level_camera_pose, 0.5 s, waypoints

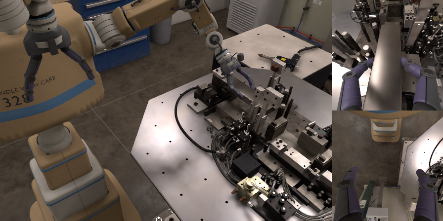R -246 405 527, 0 100 0, 82 0 57, 126, tips 0 -74 146, 0 74 147. L 316 688 858, 53 61 -59, -75 1 -66, 54, tips 0 35 146, 0 -36 147. Camera 792, 0 68 74, 100 0 0
R438601382500600500582500557126t500500500i500500500 L579672464553561441425501434054t500500500i500500500

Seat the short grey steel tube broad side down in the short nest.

R439601382500600500582500557126 L579672464553561441425501434039t500475493i500538487
